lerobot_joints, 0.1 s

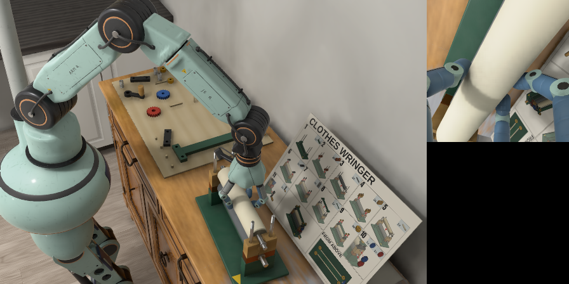R joints 46 37 92 3 49 -42, 382 -395 140, 0 -1 -100, 99 -11 0, 41, tips 0 -40 146, 14 17 143, -16 17 143. Torso joints 321. Base. Camera -50 -1070 1061, 33 67 -67, 90 -44 1
{"j1.pos": 45.7, "j2.pos": 36.8, "j3.pos": 91.8, "j4.pos": 3.1, "j5.pos": 48.7, "j6.pos": -41.6, "grip.pos": 29, "thumb_x.pos": 0.0, "thumb_y.pos": -40.1, "thumb_z.pos": 146.4, "index_x.pos": 14.4, "index_y.pos": 16.7, "index_z.pos": 142.7, "middle_x.pos": -15.6, "middle_y.pos": 16.7, "middle_z.pos": 142.7, "t1.pos": 321.5, "forward.pos": 0.0, "left.pos": 0.0, "turn_left.pos": 0.0}

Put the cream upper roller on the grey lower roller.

{"j1.pos": 45.6, "j2.pos": 36.8, "j3.pos": 92.3, "j4.pos": 3.0, "j5.pos": 48.1, "j6.pos": -41.4, "grip.pos": 18, "thumb_x.pos": 0.0, "thumb_y.pos": -14.3, "thumb_z.pos": 138.4, "index_x.pos": 4.5, "index_y.pos": 0.9, "index_z.pos": 135.5, "middle_x.pos": -5.5, "middle_y.pos": 1.7, "middle_z.pos": 135.6, "t1.pos": 321.7, "forward.pos": 0.0, "left.pos": -0.1, "turn_left.pos": 0.0}
